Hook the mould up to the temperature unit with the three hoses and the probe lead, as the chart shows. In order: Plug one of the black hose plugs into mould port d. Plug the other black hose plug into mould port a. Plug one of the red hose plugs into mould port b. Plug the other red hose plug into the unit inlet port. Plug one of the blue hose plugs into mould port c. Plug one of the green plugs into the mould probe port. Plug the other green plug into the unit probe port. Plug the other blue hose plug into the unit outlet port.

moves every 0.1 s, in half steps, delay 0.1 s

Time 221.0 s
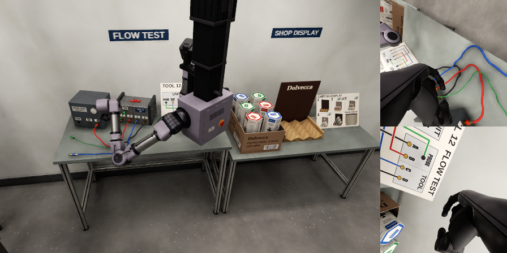C536 R540706693585535541450524583013t516527609i523566610m505543574r489540566l473538560e496755645 L372744593442567546419450470012t515473608i523434610m505457574r489460566l473462559e412750516

B500498572
B501498573
B501498578
B501498579
B501498582
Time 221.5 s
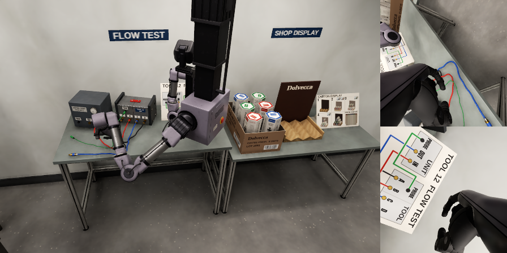C536 R507706693571535562430524567013t516527609i523566610m505543574r489540566l473538560e477755635 L371744553432567529430451449012t515473608i523434610m505457574r489460566l473462559e430750488

B501498585
B501498585
B501498586
B501498586
B501498586
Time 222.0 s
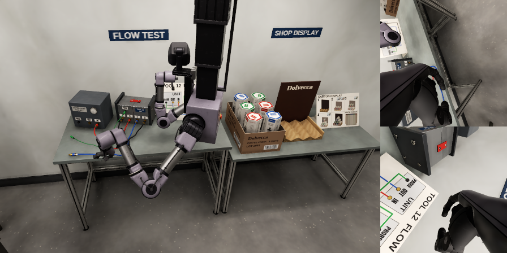C536 R470706682548535580412524542013t516527609i523566610m505543574r489540566l473538560e459755618 L384744506426567507449451430012t515473608i523434610m505457574r489460566l473462559e460750464

B501498586
B501498584
B501498584
B501498582
B501498582
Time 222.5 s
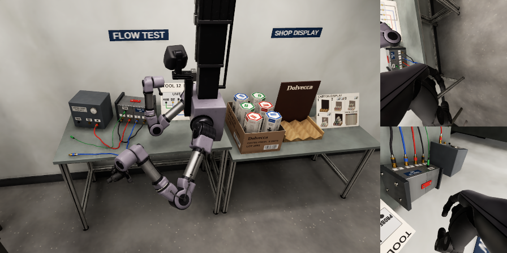C536 R438706660521535592404524512013t516527609i523566610m505543574r489540566l473538560e448755595 L411744466428567483473451417012t515473608i523434610m505457574r489460566l473462559e497750449

B501498578
B500498575
B500498572
B501498569
B501498563
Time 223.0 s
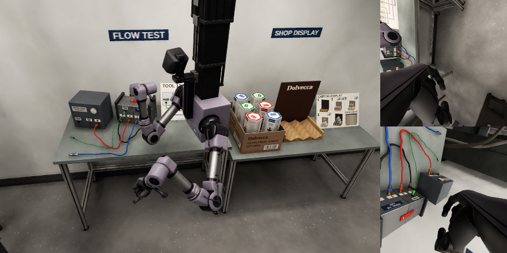C536 R416706632493535594404524484013t516527609i523566610m505543574r489540566l473538560e444755573 L446744438436567463498451413012t515473608i523434610m505457574r489460566l473462559e533750447

B501498560
B500499555
B500499550
B501499545
B501499540
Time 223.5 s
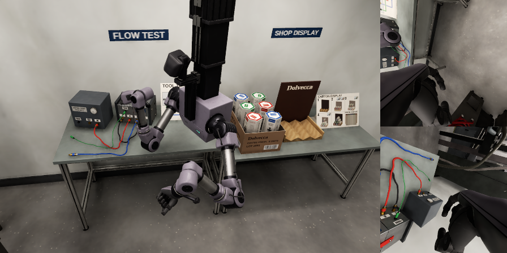C536 R405706607473535590410524464013t516527609i523566610m505543574r489540566l473538560e445755556 L477744425445567450517451415012t515473608i523434610m505457574r489460566l473462559e559750452

B500499535
B500499529
B500499522
B500500515
B500500510
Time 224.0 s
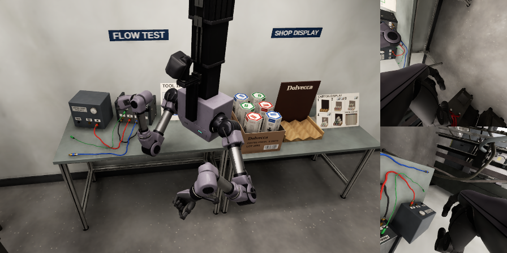C536 R402706593463535586415524453013t516527609i523566610m505543574r489540566l473538560e447755546 L495744421452567444527450418012t515473608i523434610m505457574r489460566l473462559e573750458

hold
hold
hold
R500504500 L500504500
R500518500e500518500 L500518500e500518500
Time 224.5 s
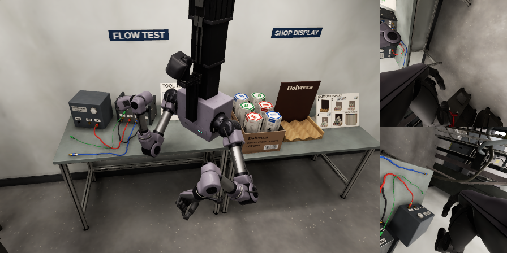C536 R401706591461535585416524452013t516527609i523566610m505543574r489540566l473538560e448755545 L497744420453567443529450418012t515473608i523434610m505457574r489460566l473462559e575751458

R500536500e500534500 L500536500e500534500
R500546500e503546500 L501546502e501544502
R500546500e504548502 L500546500e504544502
R500542500e501544502 L500542500e501542502
R500532500e492532496 L500532500e497536497
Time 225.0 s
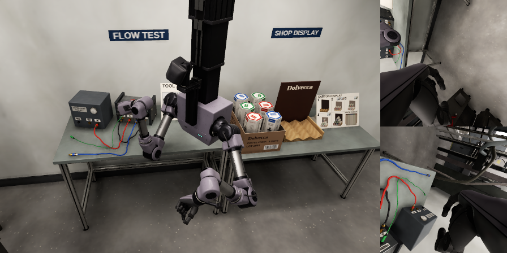C536 R401715591461535585416524452013t516527609i523566610m505543574r489540566l473538560e449764546 L497754420453567443529450418012t515473608i523434610m505457574r489460566l473462559e576759459

R500514500e491514495 L500514500
hold
hold
L500502500
hold
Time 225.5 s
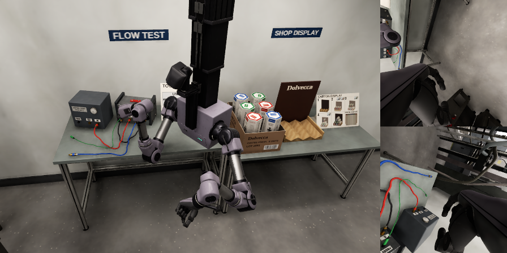C536 R401719591461535585416524452013t516527609i523566610m505543574r489540566l473538560e448768545 L497757420453567443529450418012t515473608i523434610m505457574r489460566l473462559e575764458

R496500498
R475498492500500503500
R450498484498502507500
R423498478498502510500
R402502475498502510500
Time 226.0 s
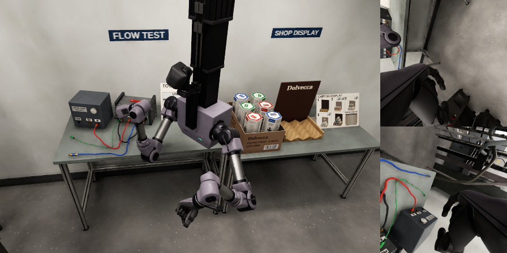C536 R396719589461534585415522452013t516527609i523566610m505543574r489540566l473538560e444770548 L497758420453567443529450418012t515473608i523434610m505457574r489460566l473462559e575764458

R391506478496502508500
R388512483492500506500
R387522492490498503500
R391530499488498502500
R395538508487498500500
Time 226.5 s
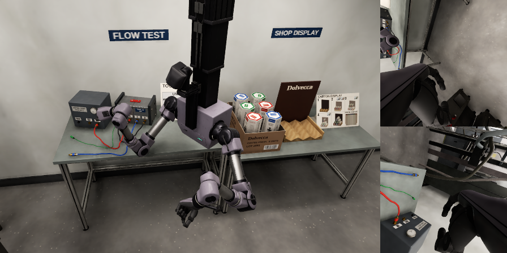C536 R368722584461536585413515453013t516527609i523566610m505543574r489540566l473538560e425772568 L497758420453567443529450418012t515473608i523434610m505457574r489460566l473462559e575764458

R398548514486496499500
R401554522486494499500
R407558525486494496500
R410564530485492497500
R413566533485492497500
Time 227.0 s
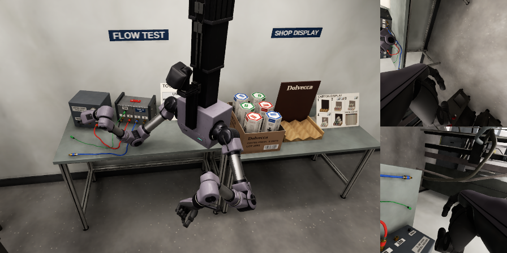C536 R341735589461546579414511451013t516527609i523566610m505543574r489540566l473538560e414772592 L497758420453567443529451418012t515473608i523434610m505457574r489460566l473462559e575764458

R416570536482492497500
R418570536482490497500
R421572539480490498500
R423572542480490498500
R424576547477488498500
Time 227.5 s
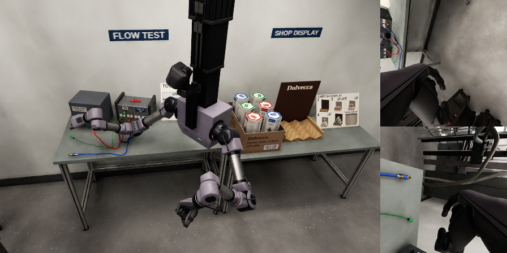C536 R319754598458559569417506444013t516527609i523566610m505543574r489540566l473538560e411769616 L497758420453567443529451418012t515473608i523434610m505457574r489460566l473462559e575764458

R430574547476488499500
R434576552473488499500
R436576555472488500500
R445574556473488502500
R454566551475490505500
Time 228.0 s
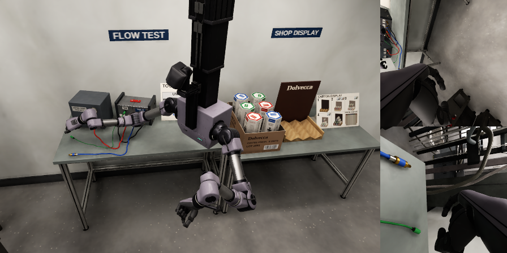C536 R300774611454573550423495437013t516527609i523566610m505543574r489540566l473538560e411763633 L497758420453567443529450418012t515473608i523434610m505457574r489460566l473462559e575764458

R466554544478492505500
R475540536483496504500
R485520520490498503500
hold
hold
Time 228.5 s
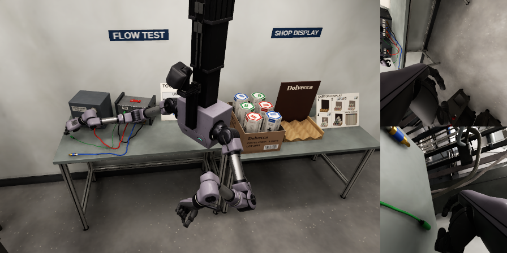C536 R292787621450579535426482435013t516527609i523566610m505543574r489540566l473538560e411760639 L497758420453567443529450418012t515473608i523434610m505457574r489460566l473462559e575764458

R502502499
R501504502
R501518502
R502532499
R502542499
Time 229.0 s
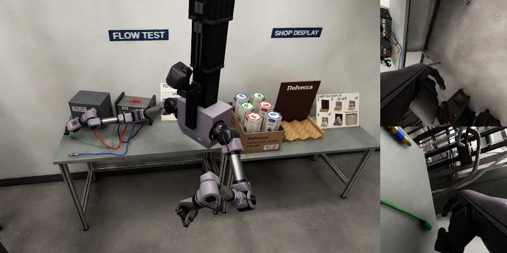C536 R292788621449579535426481435013t516527609i523566610m505543574r489540566l473538560e412761639 L497758420453567443529450418012t515473608i523434610m505457574r489460566l473462559e575764458

R502542499
R500532500501502502500
R500524500
hold
R500504500
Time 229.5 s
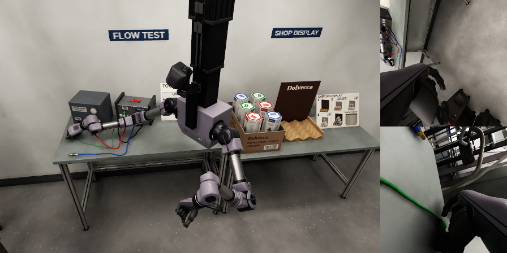C536 R292798620449578536426481435013t516527609i523566610m505543574r489540566l473538560e413765635 L497758420453567443529450418012t515473608i523434610m505457574r489460566l473462559e575764458

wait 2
Rt500502500i500497500
Rt500504500i499495500
hold
Rt500503500i499495500
Rt500502500i499495500
